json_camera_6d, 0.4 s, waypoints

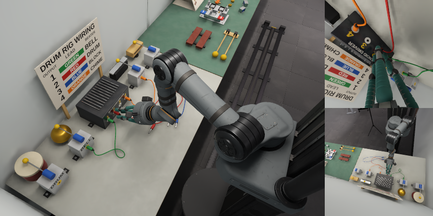R -199 23 1090, -76 0 65, 46 70 54, 25. Base. Camera 980, 7 -57 -82
{"arm": {"position": [-0.199, 0.023, 1.090], "rotation": [0.451, -0.711, 0.539, 0.461, 0.703, 0.542], "gripper": 0.025}, "base": [0.000, 0.000, 0.000]}

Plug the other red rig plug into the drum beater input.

{"arm": {"position": [-0.162, 0.019, 1.065], "rotation": [0.262, -0.780, 0.568, 0.505, 0.612, 0.608], "gripper": 0.034}, "base": [0.000, 0.000, 0.000]}
